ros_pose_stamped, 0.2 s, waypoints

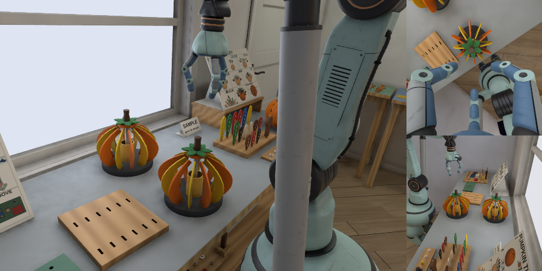R 270 -20 366, 0 0 -100, -92 -39 0, 70, tips 0 -43 146, 37 21 146, -37 22 147. Base. Camera -176 614 564, 53 -75 -40, -80 -60 8
pose: {position: {x: 0.2704, y: -0.0204, z: 0.3657}, orientation: {x: -0.834, y: 0.552, z: 0.000, w: 0.002}}
gripper: {position: 0.0697}
thumb: {thumb_x: 0.0000, thumb_y: -0.0428, thumb_z: 0.1465}
index: {index_x: 0.0370, index_y: 0.0215, index_z: 0.1464}
middle: {middle_x: -0.0371, middle_y: 0.0216, middle_z: 0.1465}
base: {forward: 0.0000, left: 0.0000, turn_left: 0.000}

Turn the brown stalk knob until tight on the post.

pose: {position: {x: 0.2683, y: -0.0200, z: 0.3778}, orientation: {x: -0.834, y: 0.552, z: 0.003, w: 0.000}}
gripper: {position: 0.0700}
thumb: {thumb_x: 0.0000, thumb_y: -0.0432, thumb_z: 0.1463}
index: {index_x: 0.0371, index_y: 0.0216, index_z: 0.1463}
middle: {middle_x: -0.0371, middle_y: 0.0218, middle_z: 0.1464}
